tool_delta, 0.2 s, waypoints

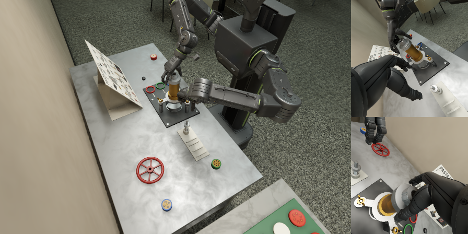R -13 688 758, 1 100 1, -82 1 -57, 81, tips 12 -9 103, 20 87 105, 5 87 105, -8 33 54, -18 33 50. L 55 668 576, 0 100 0, 47 0 -88, 66, tips 12 0 105, 20 -79 106, 5 -79 106, -8 -34 56, -18 -33 50. Base. Camera 916, 0 80 60, 100 0 0

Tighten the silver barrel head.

R503500502500499439500t500500500i500501500m500500500r501501503l500500500 L500501500500500500501t500500500i500500500m500500500r500500500l500500500
